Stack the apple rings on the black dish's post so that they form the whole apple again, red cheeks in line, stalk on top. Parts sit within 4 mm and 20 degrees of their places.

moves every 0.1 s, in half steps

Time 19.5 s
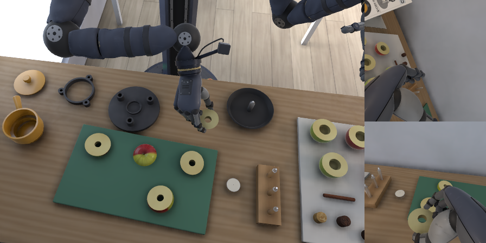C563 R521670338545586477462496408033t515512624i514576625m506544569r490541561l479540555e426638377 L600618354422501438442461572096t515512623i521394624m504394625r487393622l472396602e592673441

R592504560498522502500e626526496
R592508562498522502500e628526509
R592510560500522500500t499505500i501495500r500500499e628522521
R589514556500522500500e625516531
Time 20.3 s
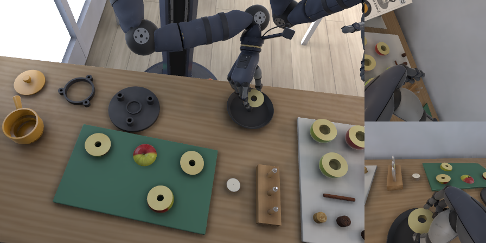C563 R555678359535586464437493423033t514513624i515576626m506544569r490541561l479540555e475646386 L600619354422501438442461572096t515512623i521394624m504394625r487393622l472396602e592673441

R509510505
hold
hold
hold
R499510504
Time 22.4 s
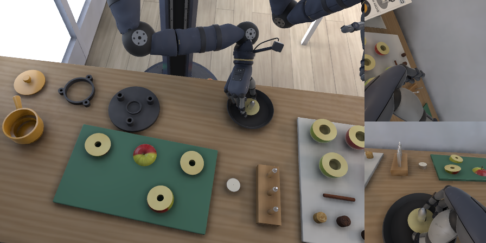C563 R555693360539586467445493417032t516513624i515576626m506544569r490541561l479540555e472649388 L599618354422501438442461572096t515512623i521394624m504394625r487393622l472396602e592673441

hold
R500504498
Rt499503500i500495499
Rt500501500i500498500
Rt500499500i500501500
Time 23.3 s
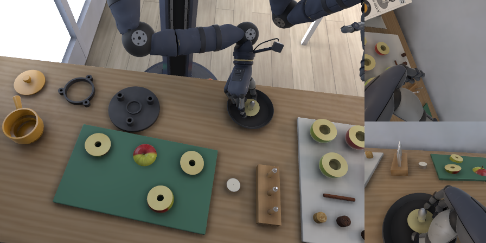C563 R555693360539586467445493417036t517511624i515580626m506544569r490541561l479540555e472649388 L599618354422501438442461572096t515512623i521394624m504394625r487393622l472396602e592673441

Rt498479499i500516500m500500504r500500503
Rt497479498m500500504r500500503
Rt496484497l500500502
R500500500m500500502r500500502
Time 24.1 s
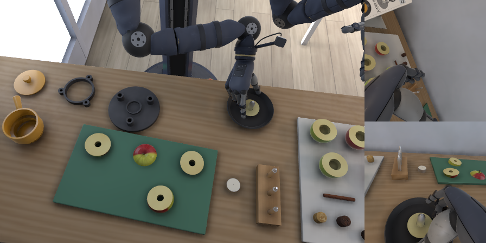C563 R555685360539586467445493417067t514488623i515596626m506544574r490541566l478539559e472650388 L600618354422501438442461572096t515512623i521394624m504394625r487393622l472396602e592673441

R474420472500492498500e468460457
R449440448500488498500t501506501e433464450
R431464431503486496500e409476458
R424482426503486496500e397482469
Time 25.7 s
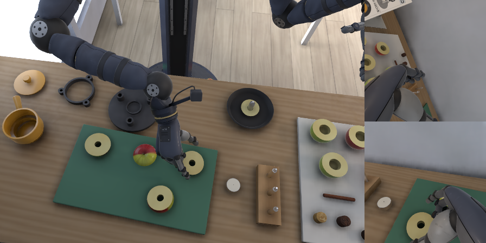C563 R509683313552584487476500403058t515497624i515596626m506544574r490541566l478539559e417638380 L600618354422501438442461572096t515512623i521394624m504394625r487393622l472396602e592673441

hold
hold
R500516500
R500532500
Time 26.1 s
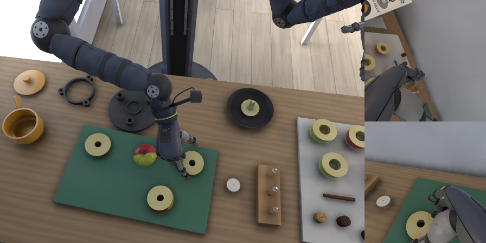C563 R508686313552584487476500403058t515497624i515596626m506544574r490541566l478539559e417638380 L600618354422501438442461572096t515512623i521394624m504394625r487393622l472396602e592673441

R500534502
R500528502
R500520500
R500512500
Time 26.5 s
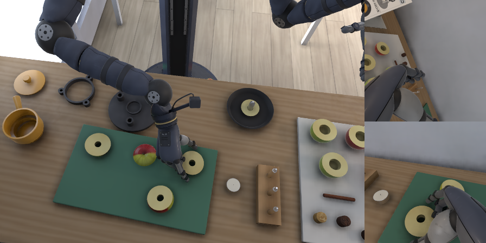C563 R508691313552584487476500403058t515497624i515596626m506544574r490541566l478539559e419641381 L600618354422501438442461572096t515512623i521394624m504394625r487393622l472396602e592673441

R500506500
hold
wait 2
Rt500505500i500497500
R500502500
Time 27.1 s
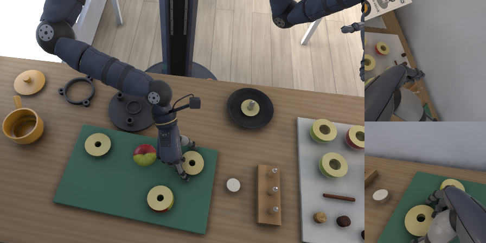C563 R508692313552584487476500403054t515500625i515594626m506544574r490541566l478539559e419642382 L600618354422501438442461572096t515512623i521394624m504394625r487393622l472396602e592673441

Rt500504500i500497500
Rt500504500i500497500
Rt500504500
Rt500504500i500497500
Rt500504500
Rt500504500i500497500
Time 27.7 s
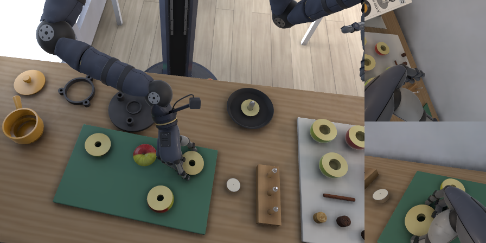C563 R509692313552584487476500403046t515506624i515590626m506544574r490541566l478539559e419642382 L600618354422501438442461572096t515512623i521394624m504394625r487393622l472396602e592673441

Rt499504500
Rt499504500i500497500
hold
R500498500t500499500i500501500
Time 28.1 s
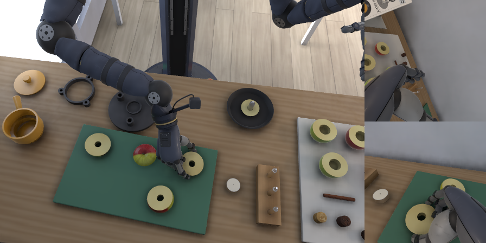C563 R509692313552584487476500403042t515509624i515587626m506544574r490541566l478539559e419642382 L600618354422501438442461572096t515512623i521394624m504394625r487393622l472396602e592673441

R500492500t500504500i500497500m500500499r500500499l501500499
R500482500t500506500i500495500m500500497r500500497l501500497
R500468500
R502458500t500506500i500494500m500500497r500500497l500500497e494478489
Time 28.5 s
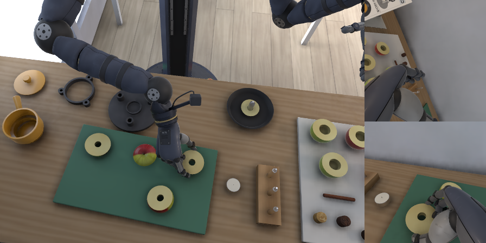C563 R509687313552584487476500403040t515510625i515587626m506544571r490541563l479539557e418641381 L600618354422501438442461572096t515512623i521394624m504394625r487393622l472396602e592673441

R502462500i501494500m500500497r500500497e494478489
R500472500m500500497l500501498
Rt501506500m500500497r500500497l500501498
R500496500
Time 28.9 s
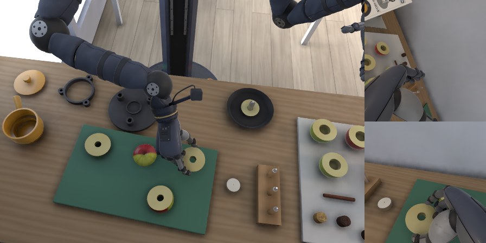C563 R509682313552584487476500403040t515510625i515586626m506544567r491541560l479540554e417637379 L600618354422501438442461572096t515512623i521394624m504394625r487393622l472396602e592673441

R500498500i500495500m500501498r499501498l500501499
hold
hold
R500500500
R507494507500492500500
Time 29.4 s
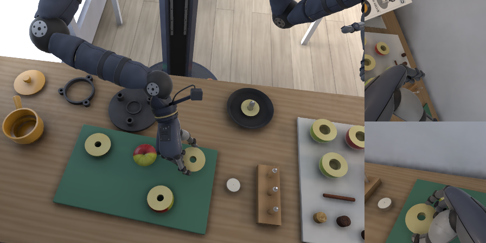C563 R509682313552584487476500403041t515510625i515586626m506545566r490541559l478541553e417637379 L600618354422501438442461572096t515512623i521394624m504394625r487393622l472396602e592673441

R521484521500480498500
R530478531500470498500
R533478535500466498500
R537480538501466496500
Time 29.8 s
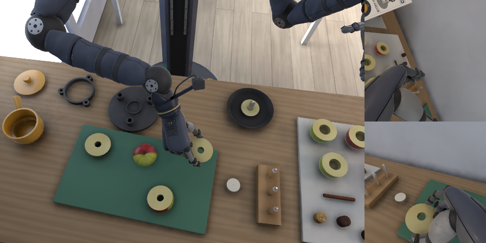C563 R515678319555584498496500400041t515510625i515586626m506545566r490541559l478541553e416634378 L600618354422501438442461572096t515512623i521394624m504394625r487393622l472396602e592673441

R541484538501466496500e500476488
R543488539500464498500
R543488537502464498500
R543490537503464496500
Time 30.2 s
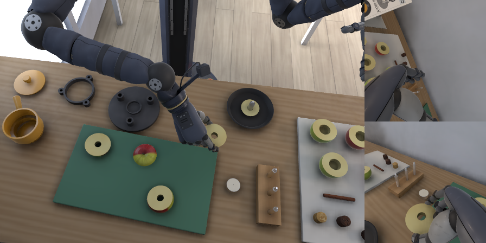C563 R524675328555583513523501403041t515510625i515586626m506545566r490541559l478541553e417630376 L600618354422501438442461572096t515512623i521394624m504394625r487393622l472396602e592673441

R539494536501466496500
R539496536500466498500
R543498539502464498500
R543498539502466498500
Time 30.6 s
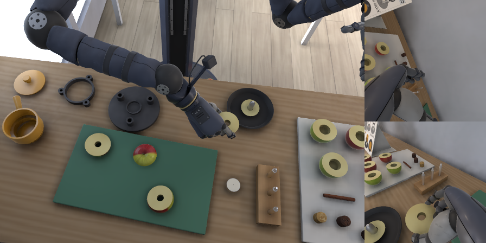C563 R533674337551581529548501412041t515510625i515586626m506545566r490541559l478541553e422626372 L599618354422501438442461572096t515512623i521394624m504394625r487393622l472396602e592673441

R543500539502466498500
R543500541502464498500
R543502541502464498500
R543504539502466498500
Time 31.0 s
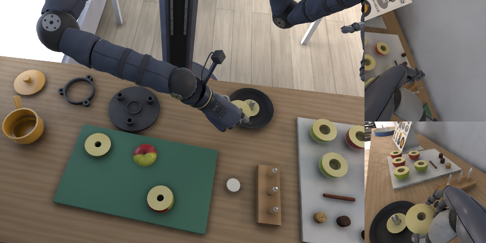C563 R543674347542580542570502428041t515510625i515586626m506545566r490541559l478541553e430625370 L600618354422501438442461572096t515512623i521394624m504394625r487393622l472396602e592673441

R543506539502466498500
R543508539502466498500
R543512537502466498500
R538514530500472498500
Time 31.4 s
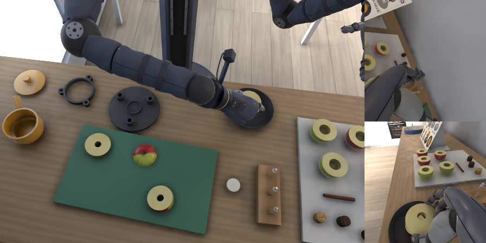C563 R552676355530579554586502449041t515510625i515586626m506545566r490541559l478541553e443631371 L600618354422501438442461572096t515512623i521394624m504394625r487393622l472396602e592673441

R527512522500480500500
R514508514500490500500
hold
R500500500500500500500
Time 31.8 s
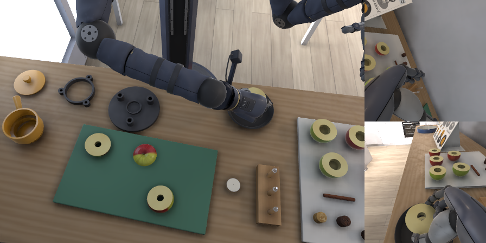C563 R556678359525579556590502457041t515510625i515586626m506545566r490541559l478541553e448633372 L600618354422501438442461572096t515512623i521394624m504394625r487393622l472396602e592673441

hold
R500500500
R500504500
R500512498
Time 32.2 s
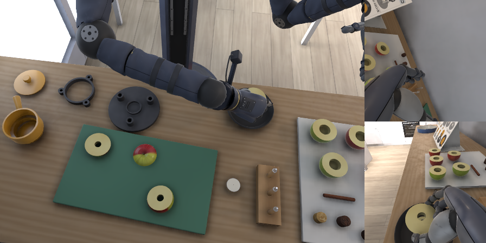C563 R556679359525579556590502457041t515510625i515586626m506545566r490541559l478541553e449633372 L600618354422501438442461572096t515512623i521394624m504394625r487393622l472396602e592673441

R500522498
R500534498500498500500e509512507
R500538500e511514508
R500536500e509518509
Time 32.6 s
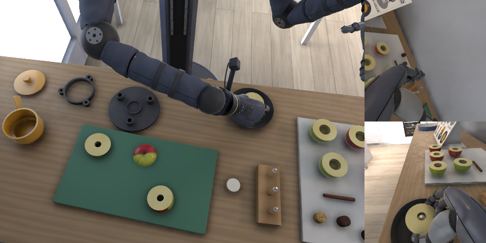C563 R556685358524579557591502458041t515510625i515586626m506545566r490541559l478541553e451636373 L600618354422501438442461572096t515512623i521394624m504394625r487393622l472396602e592673441

R498530500e505516509
R498518500e503508505
R500510500
hold
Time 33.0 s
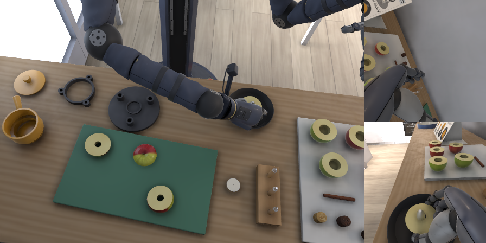C563 R556690358525579557591502458041t515510625i515586626m506545566r490541559l478541553e452638375 L600618354422501438442461572096t515512623i521394624m504394625r487393622l472396602e592673441

hold
hold
R498500500t500503500i500497500
Rt500499500i500499500
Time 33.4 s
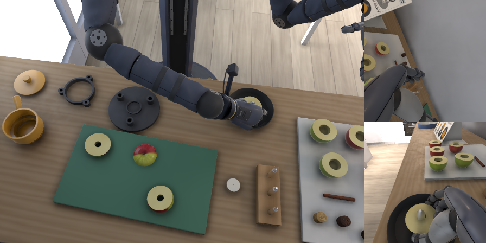C563 R556690358525579557591502458041t515510625i515586626m506545566r490541559l478541553e452638375 L600618354422501438442461572096t515512623i521394624m504394625r487393622l472396602e592673441

Rt500498500i500502500
Rt500497500i500503500
Rt500497500i500504500
Rt500491500i500508500m500499502r500500502l500500501
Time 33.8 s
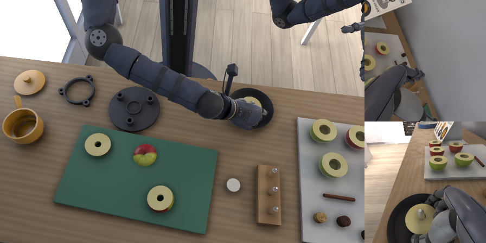C563 R556690358525579557591502458045t515507625i515590626m506545566r490541559l478541553e452638375 L600618354422501438442461572096t515512623i521394624m504394625r487393622l472396602e592673441

Rt500490500i500507500m500499505r500499504
Ri500505500m500500506r500499504l501497503
Rm500500505r500499505l501498503
Rt500499500m500500503r500500502l501499503
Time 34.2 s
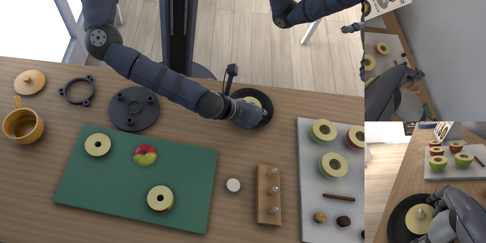C563 R556690358525579557591502458059t515497625i515597626m506544572r490540563l479539556e452638375 L600618354422501438442461572096t515512623i521394624m504394625r487393622l472396602e592673441

R500490502r500500502l500500502
R500474502m500500501l500500502
R498454502498502500500r500500501
R494432499496506501500r500500501l500500501
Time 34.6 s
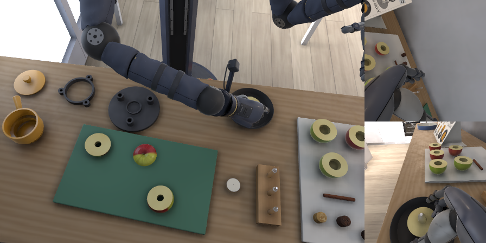C563 R556685359525579556591502458059t515497625i515597626m506544574r490540565l479539559e450636373 L600618354422501438442461572096t515512623i521394624m504394625r487393622l472396602e592673441

R481430495489514504500e453440473
R459444490485522508500
R441462487482526512500
R433476486482528512500
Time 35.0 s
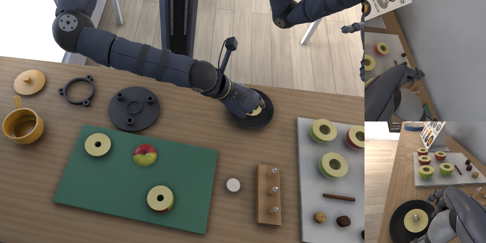C563 R548673356527586543583501444059t515497625i515597626m506544574r490540566l478539559e437621368 L600618354422501438442461572096t515512623i521394624m504394625r487393622l472396602e592673441

R429484486484528512500
R430492484486528514500
R432496484485528516500
R434498484485528516500
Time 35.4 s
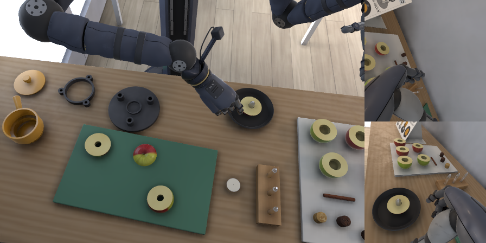C563 R532671352526593526569501427059t515497625i515597626m506544574r490540566l478539559e424614369 L600618354422501438442461572096t515512623i521394624m504394625r487393622l472396602e592673441

R434496482485528516500e460482508
R432498482487528518500
R432498482489526521500
R434498480489526521500
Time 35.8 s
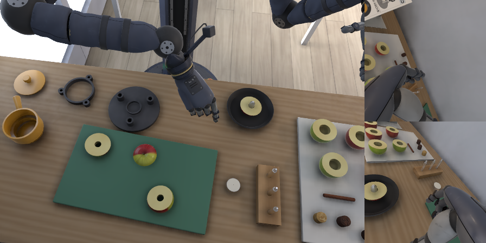C563 R517670347517598511552501414059t515497625i515597626m506544574r490540566l478539559e416611371 L600618354422501438442461572096t515512623i521394624m504394625r487393622l472396602e592673441

R436500480489528521500
R436500482491528521500e488480502
R436498482493528521500
R434498482493528521500
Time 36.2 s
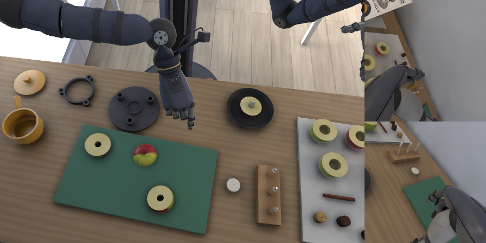C563 R501670343503600502532500405059t515497625i515597626m506544574r490540566l478539559e412607372 L600618354422501438442461572096t515512623i521394624m504394625r487393622l472396602e592673441

R434502482495528523500
R434502480496528524500
R434502480497528522500e498486500
R434502480499526522500e502482498
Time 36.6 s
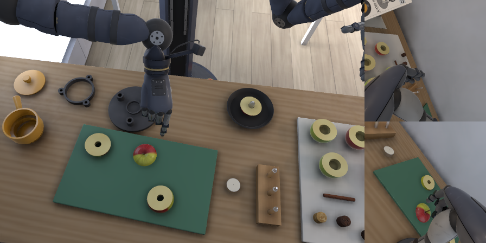C563 R486670339487599499510500401059t515497625i515597626m506544574r490540566l478539559e411605372 L600618354422501438442461572096t515512623i521394624m504394625r487393622l472396602e592673441

R434502478498526524500
R434504478500528524500
R434506478501528522500
R434510478503528523500
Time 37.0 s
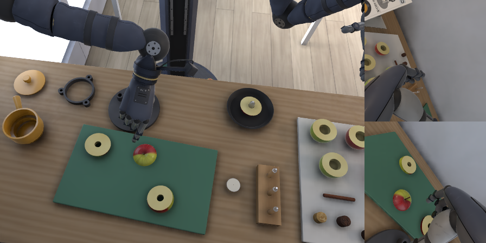C563 R470671334470595504489500401059t515497625i515597626m506544574r490540566l478539559e411604372 L600618354422501438442461572096t515512623i521394624m504394625r487393622l472396602e592673441

R434514478505528523500
R436516478505528523500e511502496
R436520480505528521500e511502496
R436526480507528521500
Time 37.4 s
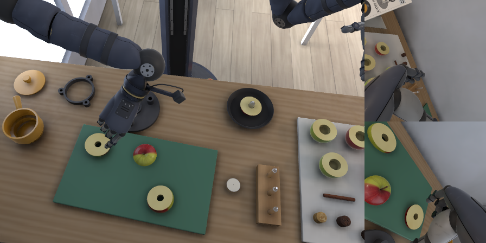C563 R455674330457589515467501405059t515497625i515597626m506544574r490540566l478539559e412604371 L600618354422501438442461572096t515512623i521394624m504394625r487393622l472396602e592673441

R440534481509526522500
R448540480509526520500
R460538484506520515500
R473530490502512510500
